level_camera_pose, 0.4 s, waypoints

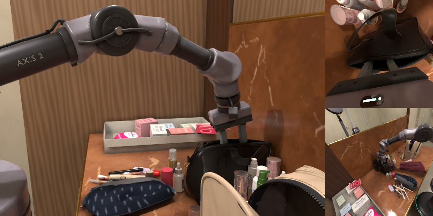R 218 322 814, 22 95 22, -95 26 -15, 44. Camera 443, 0 23 97, 100 0 0
R555580453522595522405526485044

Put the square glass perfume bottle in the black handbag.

R553570452522595522404525485044
